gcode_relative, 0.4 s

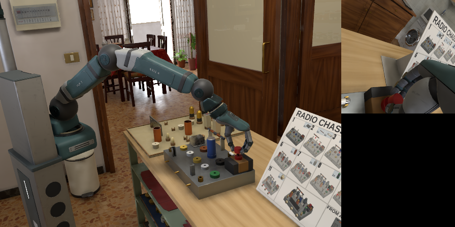R 357 -662 948, 0 0 -100, 39 -92 0, 16, tips 15 30 124, 21 60 125, 3 63 125. Base. Camera -461 -1239 1422, 64 70 -32, 72 -69 -8

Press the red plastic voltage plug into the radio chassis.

G91 G1 X0.1 Y-0.2 Z-4.4 A0.0 B0.0 C0.0 S1.6
